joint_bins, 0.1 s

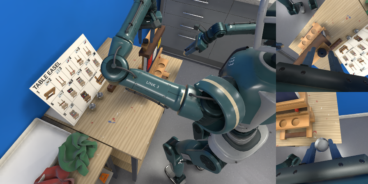R joints 60 57 -74 122 57 -58 25, 456 -143 171, 43 38 -82, 66 -75 0, 37. L joints 99 39 -71 96 101 -114 -146, 450 181 399, 0 0 -100, 44 90 0, 39. Torso joints 418. Base. Camera -62 572 921, 47 -33 -82, -55 -83 1

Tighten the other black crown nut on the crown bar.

128 128 128 128 128 128 128 71 128 128 128 128 128 128 140 90 128 128 128 128
